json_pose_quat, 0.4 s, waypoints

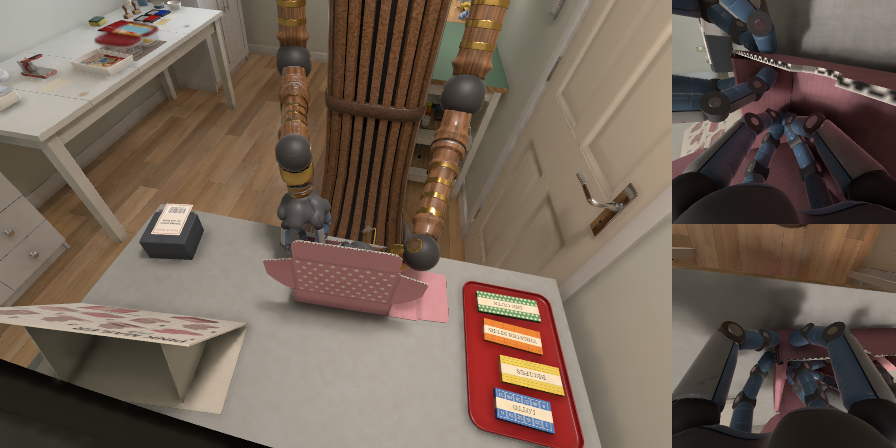R 530 -85 45, 13 14 -98, 61 77 18, 22, tips 0 -22 174, 24 1 174, -2 19 179, -29 -3 176. L 610 -47 27, 6 -83 -56, -76 32 -56, 0, tips 0 7 179, 10 -1 180, 0 -9 180, -11 -1 180. Base. Camera 1044 72 751, -65 -11 -75, -21 98 3
{"right": {"position": [0.530, -0.085, 0.045], "rotation": [0.037, 0.328, 0.940, 0.085], "gripper": 0.022, "thumb": [0.000, -0.022, 0.174], "index": [0.024, 0.001, 0.174], "middle": [-0.002, 0.019, 0.179], "ring": [-0.029, -0.003, 0.176]}, "left": {"position": [0.610, -0.047, 0.027], "rotation": [0.173, 0.384, -0.795, 0.436], "gripper": 0.000, "thumb": [0.000, 0.007, 0.179], "index": [0.010, -0.001, 0.180], "middle": [0.000, -0.009, 0.180], "ring": [-0.011, -0.001, 0.180]}, "base": [0.000, 0.000, 0.000]}

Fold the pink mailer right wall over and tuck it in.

{"right": {"position": [0.529, -0.082, 0.044], "gripper": 0.007, "thumb": [0.000, -0.021, 0.173], "index": [0.022, 0.003, 0.173], "middle": [-0.006, 0.013, 0.176], "ring": [-0.021, 0.001, 0.172]}, "left": {"position": [0.610, -0.061, 0.027], "rotation": [0.173, 0.384, -0.796, 0.435], "thumb": [0.000, -0.023, 0.157], "index": [-0.035, 0.000, 0.143], "middle": [0.000, 0.036, 0.143], "ring": [0.033, 0.000, 0.144]}}
